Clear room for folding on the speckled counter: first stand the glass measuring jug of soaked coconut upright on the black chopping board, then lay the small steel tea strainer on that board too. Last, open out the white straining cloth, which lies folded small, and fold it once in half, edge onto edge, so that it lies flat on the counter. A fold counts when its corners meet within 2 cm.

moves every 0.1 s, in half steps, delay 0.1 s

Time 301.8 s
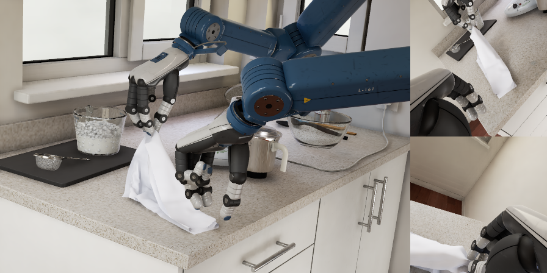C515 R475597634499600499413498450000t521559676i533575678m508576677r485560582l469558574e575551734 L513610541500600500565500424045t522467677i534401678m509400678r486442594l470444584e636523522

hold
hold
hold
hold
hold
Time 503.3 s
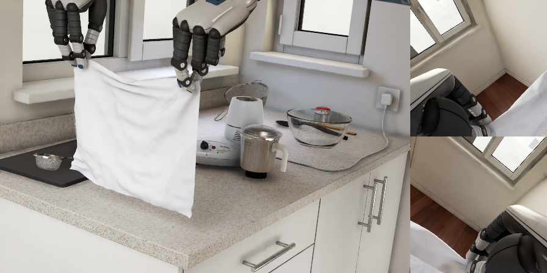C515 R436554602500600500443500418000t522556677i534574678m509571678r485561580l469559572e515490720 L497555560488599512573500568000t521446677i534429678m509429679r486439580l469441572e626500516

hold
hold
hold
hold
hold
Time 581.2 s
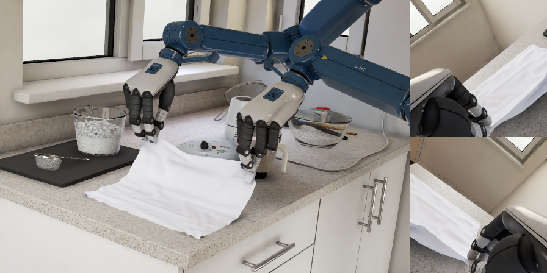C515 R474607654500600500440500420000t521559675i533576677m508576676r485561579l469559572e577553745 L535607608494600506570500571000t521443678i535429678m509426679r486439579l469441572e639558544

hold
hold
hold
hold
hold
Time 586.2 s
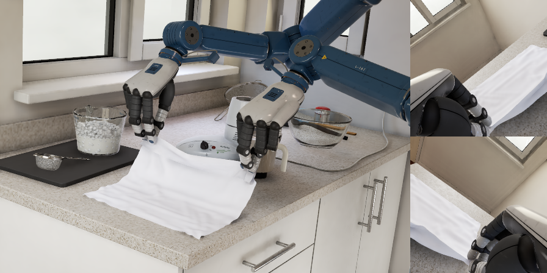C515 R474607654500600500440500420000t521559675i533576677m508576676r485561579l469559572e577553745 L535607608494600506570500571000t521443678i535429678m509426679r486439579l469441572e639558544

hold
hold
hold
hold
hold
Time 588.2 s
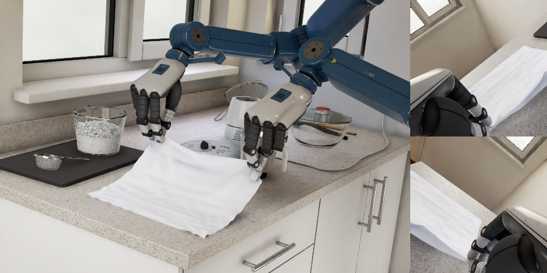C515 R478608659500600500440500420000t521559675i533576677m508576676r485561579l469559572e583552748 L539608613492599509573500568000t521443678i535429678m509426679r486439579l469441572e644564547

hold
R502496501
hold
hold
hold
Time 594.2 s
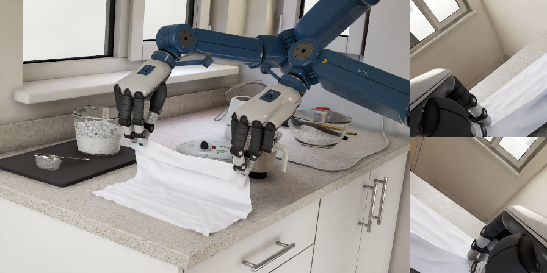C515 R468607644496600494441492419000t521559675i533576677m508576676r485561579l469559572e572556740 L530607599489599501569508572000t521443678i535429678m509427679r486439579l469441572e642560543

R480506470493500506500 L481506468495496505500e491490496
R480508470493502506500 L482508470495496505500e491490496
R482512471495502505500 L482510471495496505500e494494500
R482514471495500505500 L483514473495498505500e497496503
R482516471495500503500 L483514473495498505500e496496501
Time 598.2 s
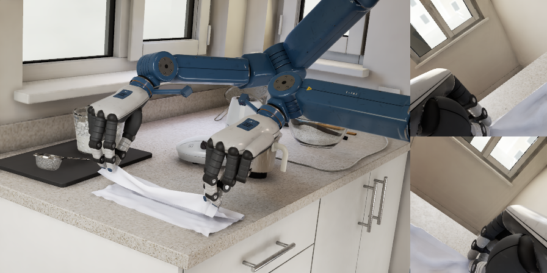C515 R453619623488598483442479421000t521559675i533576677m508576676r485561579l469559572e564566725 L515619578480597490565521573000t521443678i535429678m509427679r486439579l469441572e642559541

hold
hold
hold
hold
hold
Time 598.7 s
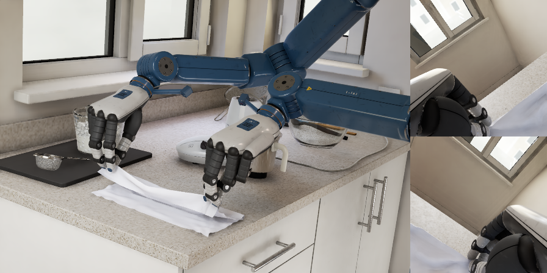C515 R453619623488598483442479421000t521559675i533576677m508576676r485561579l469559572e564565725 L515619578480597490565521573000t521443678i535429678m509427679r486439579l469441572e642559541

hold
hold
hold
hold
hold
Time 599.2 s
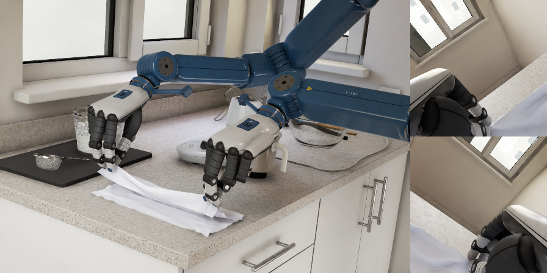C515 R453619623488598483442479421000t521559675i533576677m508576676r485561579l469559572e564566725 L515619578480597490565521573000t521443678i535429678m509427679r486439579l469441572e642559541

hold
hold
hold
hold
hold
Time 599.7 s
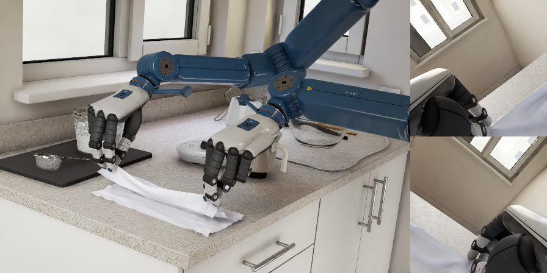C515 R453619623488598483442479421000t521559675i533576677m508576676r485561579l469559572e564566725 L515619578480597490565521573000t521443678i535429678m509427679r486439579l469441572e642559541

hold
hold
hold
hold
L502496501e487484499
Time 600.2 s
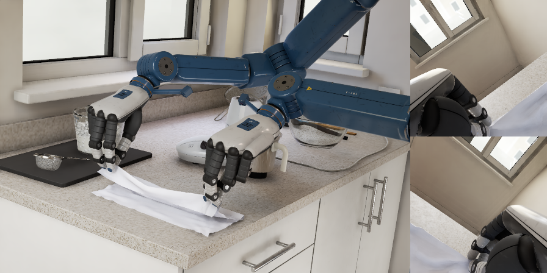C515 R453619623488598483442479421000t521559675i533576677m508576676r485561579l469559572e564566725 L515619578480597490565521573000t521443678i535429678m509427679r486439579l469441572e642559541

Le479470491
Le473460484
Le473458484
Le472458487
Le472456488
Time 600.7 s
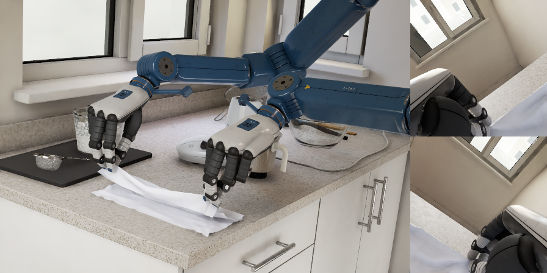C515 R453619623488598483442479421000t521559675i533576677m508576676r485561579l469559572e564565725 L515619579479597490565521573000t521443678i535429678m509427679r486439579l469441572e638552537

R502498501 L504498501e473460492
R505504505 L504504501501500498500
R508514506 L505514505
R511520510501500498500 L508518506501500496500e501518520
R511520510 L508520508e500518523
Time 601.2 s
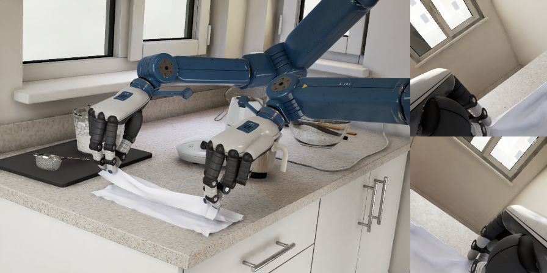C515 R453621624488598484442479421000t521559675i533576677m508576676r485561579l469559572e565566725 L515620579480598491565520573000t521443678i535429678m509427679r486439579l469441572e634545535

R511520512505500497500 L509522510502498493500e495512522
R511522512509500494500 L509522510506498490500e491506521
R511520512514500490500 L509520512509498485500
R509518510518500489500 L509518510512496482500
R508516508517500487500 L509516510512496482500
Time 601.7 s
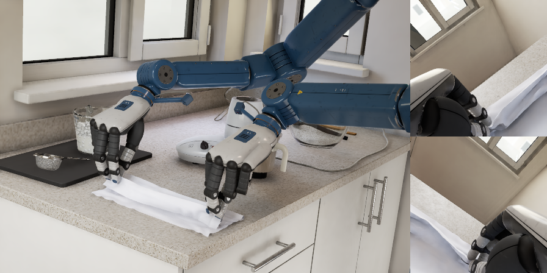C515 R456627627493599490441488420000t521559675i533576677m508576676r485561579l469559572e563565725 L517627582488599494566512574000t521443678i535429678m509427679r486439579l469441572e634548539

R508514506515500488500 L506514507510496483500
R505504503511500493500 L503506505
L505500503503498497500
L506496500500500500500
R504496501 L504496499
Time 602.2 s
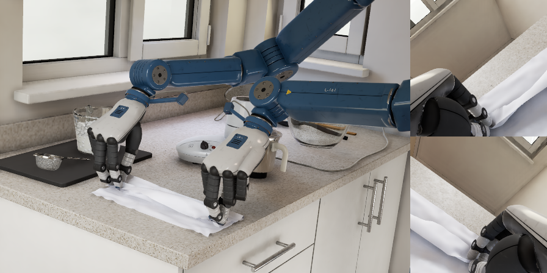C515 R457631629501600501441502419000t521559675i533576677m508576676r485561579l469559572e557562724 L519631584500600502564498577000t521443678i535429678m509427679r486439579l469441572e632549543

hold
hold
hold
hold
hold
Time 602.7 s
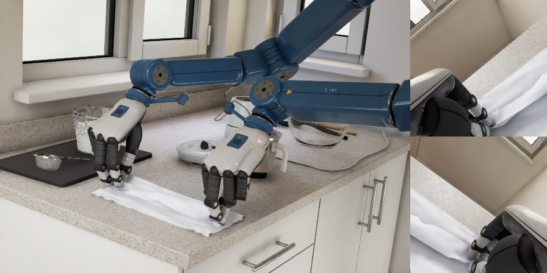C515 R457631629501600501441501419000t521559675i533576677m508576676r485561579l469559572e557562724 L519630584500600502564499577000t521443678i535429678m509427679r486439579l469441572e632549543

hold
hold
hold
hold
hold
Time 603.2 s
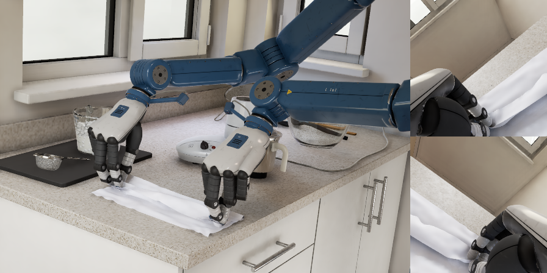C515 R457631629501600501441501419000t521559675i533576677m508576676r485561579l469559572e557562724 L519630584500600501564499577000t521443678i535429678m509427679r486439579l469441572e632549543

hold
hold
hold
hold
hold
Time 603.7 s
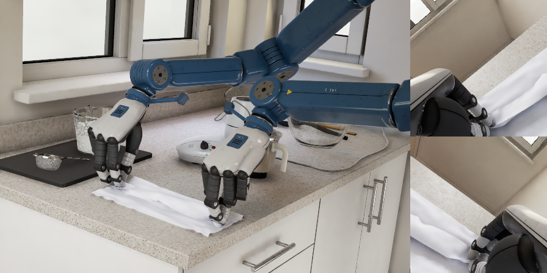C515 R457631629501600501441501419000t521559675i533576677m508576676r485561579l469559572e557562724 L519630584500600501564499577000t521443678i535429678m509427679r486439579l469441572e632549543

hold
hold
hold
hold
hold
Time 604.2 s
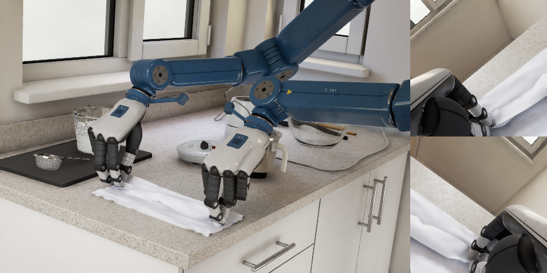C515 R457631629501600501441501419000t521559675i533576677m508576676r485561579l469559572e557562724 L519630584500600501564499577000t521443678i535429678m509427679r486439579l469441572e632549543

hold
hold
hold
hold
hold
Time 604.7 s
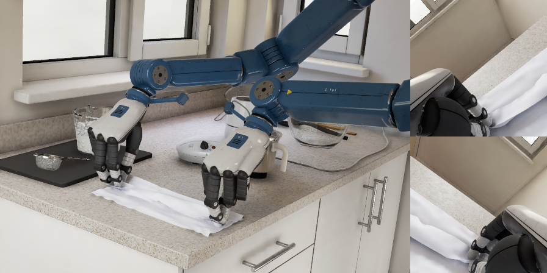C515 R457631629501600501441501419000t521559675i533576677m508576676r485561579l469559572e557562724 L519630584500600501564499577000t521443678i535429678m509427679r486439579l469441572e632549543

hold
hold
hold
hold
hold
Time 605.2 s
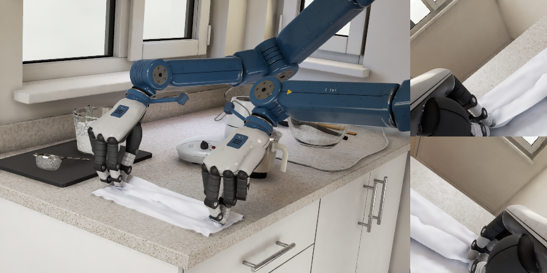C515 R457631629501600501441501419000t521559675i533576677m508576676r485561579l469559572e557562724 L519630584500600501564499577000t521443678i535429678m509427679r486439579l469441572e632549543

hold
hold
hold
hold
hold
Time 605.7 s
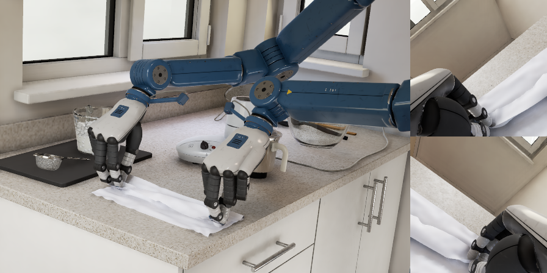C515 R457631629501600501441501419000t521559675i533576677m508576676r485561579l469559572e557562724 L519630584500600501564499577000t521443678i535429678m509427679r486439579l469441572e632549543

hold
hold
hold
hold
hold
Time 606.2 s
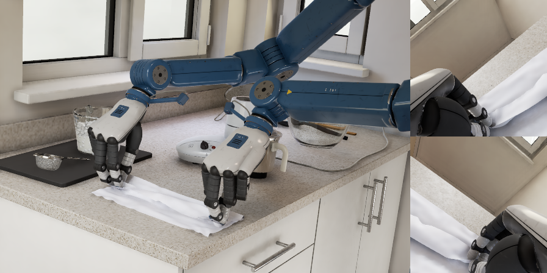C515 R457631629501600501441501419000t521559675i533576677m508576676r485561579l469559572e557562724 L519630584500600501564499577000t521443678i535429678m509427679r486439579l469441572e632549543

hold
hold
Le489490505
Le484478500
Le481470497
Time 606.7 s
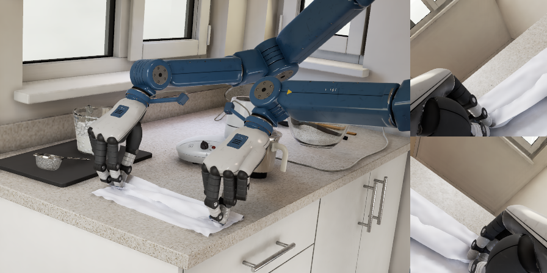C515 R457631629501600501441501419000t521559675i533576677m508576676r485561579l469559572e557562724 L519630584500600502564499577000t521443678i535429678m509427679r486439579l469441572e632548542

Le479468499
L502498501e480474503
R504502501 L502502501500498498500e486488512
R504504501 L504504499e489498515
R504504501 L504504501500498500500e489494513
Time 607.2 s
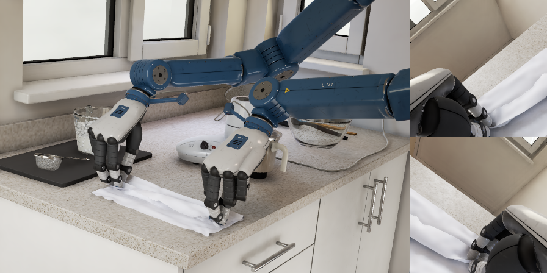C515 R457631629501600501441501419000t521559675i533576677m508576676r485561579l469559572e558562724 L519631584500600501564499577000t521443678i535429678m509427679r486439579l469441572e628542541

R502502500498500500500 L504504501498498500500e488490511
Le490494511
hold
L502500500
hold
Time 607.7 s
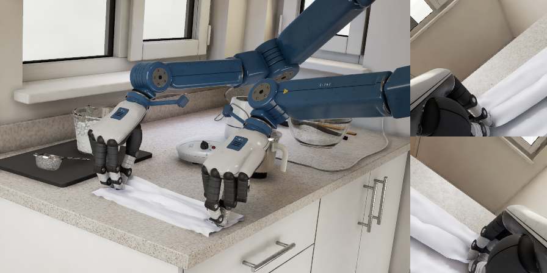C515 R457632629501600500441501419000t521559675i533576677m508576676r485561579l469559572e558563723 L519632584500600500563500578000t521443678i535429678m509427679r486439579l469441572e627541541

hold
R501498498t501500500i500500499m500502500r500499502l501499502 L501500498t501491497i498502499m500502498r500501502l501501502
R499498494t500493501i500506501m500507501r500499505l501498505 L499500494t501502498i500491501m500493499r500501505l502504504
R496498493t500487502i501511501m500511502r500499508l501498507 L496500493t501511499i500484501m500486500r500501508l501502507
R496498493t500487501i501512501m500509501r500498510l501498509 L496500491t501512499i500481501m500485500r500503511l500501506
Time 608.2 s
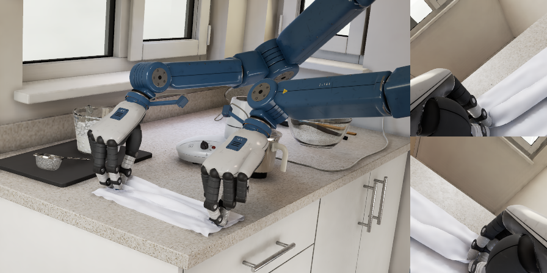C515 R457632629501600500441501419000t522557675i533577677m508579677r486560582l469558575e558563723 L518632583501600500563499578000t520444678i533429678m509425678r486440582l470443574e627540541

R498498492t500492501i501510501 L498500490t500511500i501480500r500502508l500501504e493492506
R498498492i500507501m501504501r500498505l501499504 L498500492t500504500i500485498m500497500r500502505l500500502e489486505
R499498494r500499502 L499500494i500489498r500500502l501500502e489488507
Li500494498l501500503
Rm500501500 Lt500497499i501494500l501500503
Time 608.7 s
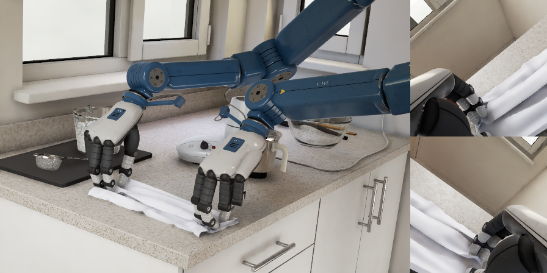C515 R455632626501600500441501419023t521544677i533590678m509588678r486557593l470556584e556563721 L517632581500600500563500578028t521457677i533406677m509411678r486443593l469444581e626538541

Lt501493498i500498501m500501499r500500499l500500501
R502500500i500501500 Lt501490498i500502501m500503499r500500496l500499497
Lt501491498i500504500m500503499l501499496
Rm500500501 Li500503500r500500496l501499496
Rt500501500i501500501 Lr500500496l501499497
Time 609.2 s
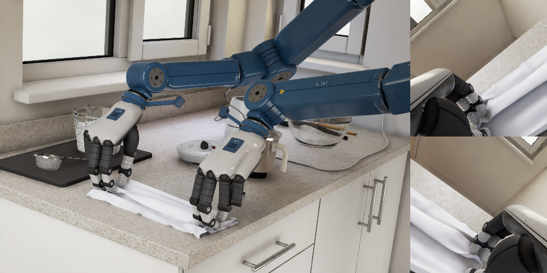C515 R455632626501600500441501419024t521544677i533590678m509589678r486557593l470555584e556563721 L517632581501600500563499578018t522448675i533404677m509414677r486443591l470444581e625538541

Lt499510502i500499501m500497501r500500504l500501505
Li500501501
Li500502501
Li500504501
Ri500500501m499500500 Li500505500
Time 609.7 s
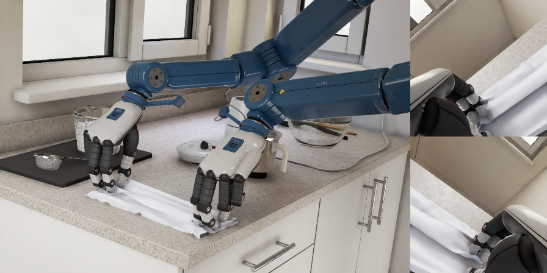C515 R455632626501600500441500419022t522545677i534589678m509588678r486557593l470555584e556563721 L517632581500600500563500578026t521455676i533405678m509411677r486443594l470444584e625538541

Ri499500500 Lt500498500i500501499m500501500
Lt500500501i500503499m500499500
Lt500501500
Ri501500500m501500500
Lt500502500
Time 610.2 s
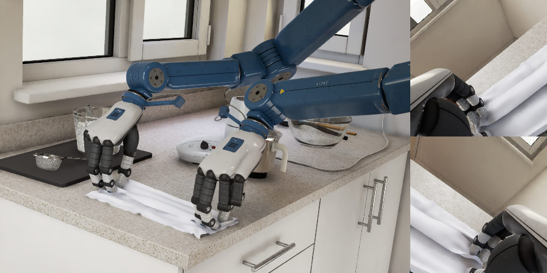C515 R455632626501600500441500419022t522545677i533588678m508588678r486557593l470555584e556563721 L517632581500600500563500578023t521455677i534410678m509411677r486443594l470444585e625538541

R505500503497500503500
R505500505493500506500m500501500 L504498501499500502500i500500501
hold
R504502501
Rt499499500
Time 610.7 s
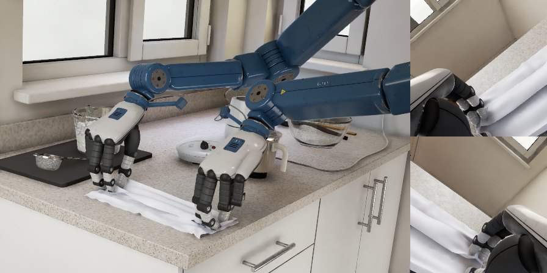C515 R455632626498600497441497419021t522546677i534588678m509589678r486557593l470555584e558564722 L517632581499600500563501578024t521456676i534411678m509410677r486443594l470444585e626538541

hold
Rt500499500
Lt500499500
Rt500499500
Rt500495500i499503500m500503500 L500498500t500504500i500495499m500497500
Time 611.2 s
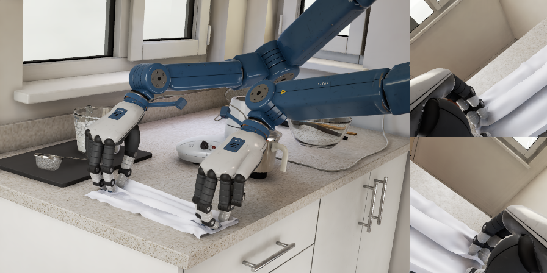C515 R455632626498600497441497419022t521545676i534588678m509589678r486557593l470555584e558564722 L517632581499600500563501578025t521457676i533411678m509410677r486443594l470444585e626538541

R501502498t500492500i499505500m500505500 L500498498t501507500i500492499m500494500e500510515
R499502496t499491501 L499498496t501507500e504518516
Rt499492501 L501500496t500503500i500498500e505518513
R502502500t499493501 L501498496e501514512
Lt500498500i500498500
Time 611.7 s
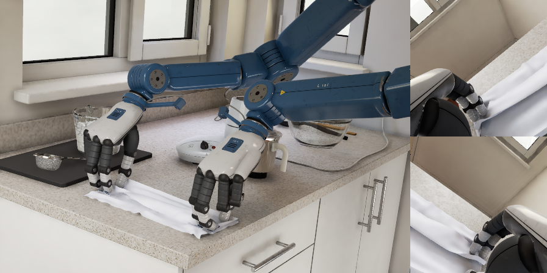C515 R454632625498600497441497419031t522541676i533593678m509593678r486557593l470555584e557564721 L516632580500600500563500578038t522464677i533404677m509405677r486443594l470444585e627541542

R504502501t499494501 Lt500494499i500499500m500502500r500500499l500500499
Lt500490498i500502500m500503499r500500496l500500496
Lt501488497i499505499m500505498l501499496
Lt500505501i500501501m500498501r500500499l501500500
Lr500500503l500500503
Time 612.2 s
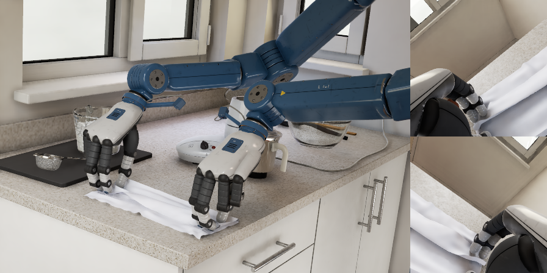C515 R454632625498600497441497419033t522539676i533593678m509594678r486557593l470555584e557564721 L516632580500600500563500578026t522454675i533406677m509408676r486443590l470444581e627542542

Lt499508502m500497501
Ll500500502
Rt499495502
hold
Lt500501500
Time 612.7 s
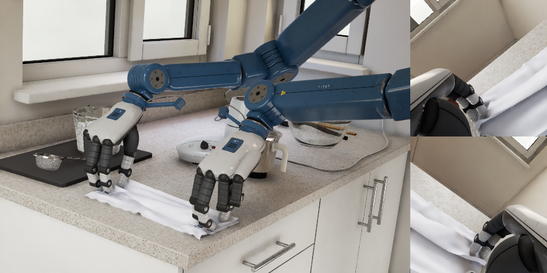C515 R454632625498600497441497419033t521539676i533593678m509594678r486557593l470555584e557564721 L516632580499600500563501578035t521462677i533405678m509405678r486443593l470444584e627542542

Rt499496501 Li501500499
hold
hold
hold
Rt499496500
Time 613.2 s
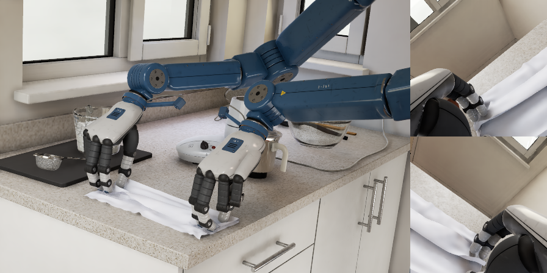C515 R454632625498600497441497419033t521539677i533593678m509594678r486557593l470555584e557564721 L516632580500600500563501578036t521462676i534405677m509405678r486443593l470444585e627542542

hold
hold
hold
hold
hold
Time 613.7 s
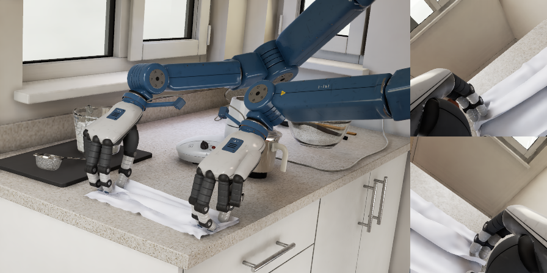C515 R454632625498600497441497419033t521539677i533593678m509594678r486557593l470555584e557564721 L516632580500600500563500578036t521462676i534405677m509405678r486443593l470444585e627542542

hold
Rt498496501
R504502501502500500500 L502498500501500498500t500502500
L500498500503500497500i499500501
R502502501502500500500 L500498500503500497500t500501500
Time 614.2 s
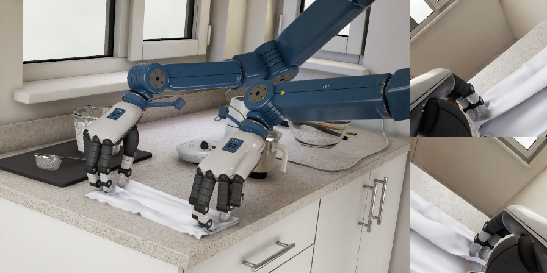C515 R454632625499600498441498420033t521539677i533593678m509594678r486557593l470555584e557564721 L516632580500600500563500578036t521462676i534405677m509405678r486443593l470444585e627541542

Lt500499500
Rt499497500 Li500499500
L504500501
Li500498500m500499500
R502502501t499493501i500504500m500504500 Lt500504500i500494500m500496500
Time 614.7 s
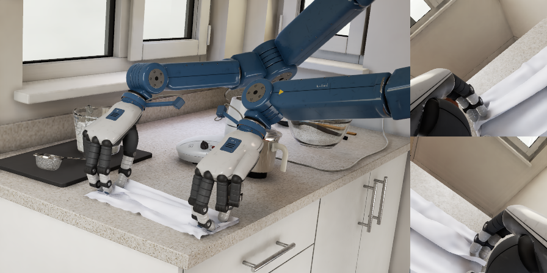C515 R454632625499600499441499420033t521539676i533593678m509594678r486557593l470555584e556563720 L516632580501600501563498578036t521463676i533405678m509405678r486443593l470444585e627541542

R501502498t499491501i500506500m500505500 L501500498t500505500i500493500m500495500
R501502496t499490501 L499500496i501493500
R501502498 L499500496
R502502500t500492500 L500498498i501496501
L501498498
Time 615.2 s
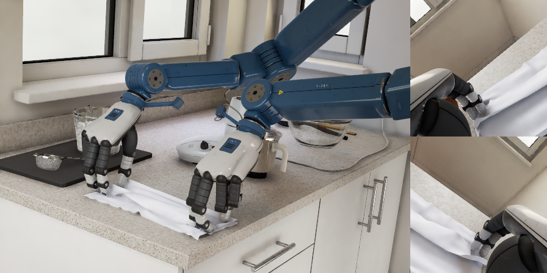C515 R454632624499600499441499420043t521534677i533599678m509598678r486557593l470555584e555563720 L515632579501600502563498578046t521467676i534399677m509400678r486443593l470444585e627541542

hold
hold
Rt500502500i500497499m500498499 Li500499500
Rt501508499i500495499m500496499r500501497l500501497
Rt501513498i500493499m500494498r500500496l501500496 Li499500500
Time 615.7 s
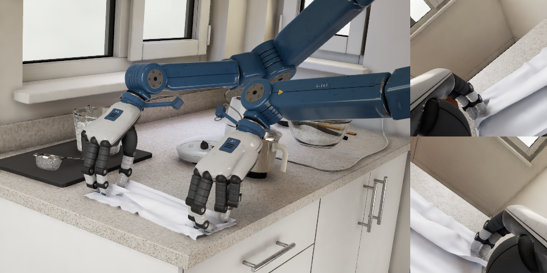C515 R454632624499600499441499420045t521532676i533598678m509598678r486557593l470555584e555564719 L515632579501600501563498578047t521467676i534398678m509400678r486443593l470444585e627541542

Rt501514498m500495499r500500496l501501496
Rt500497501i500505501m500504501r500500503l500500503 Li500501500
Rt499491502i501508501r500500503l500500503 Li500501501
Rt499489502i501509501m500505501r500500503 L504500501i500501501
Rt499491502r500500502l500499501
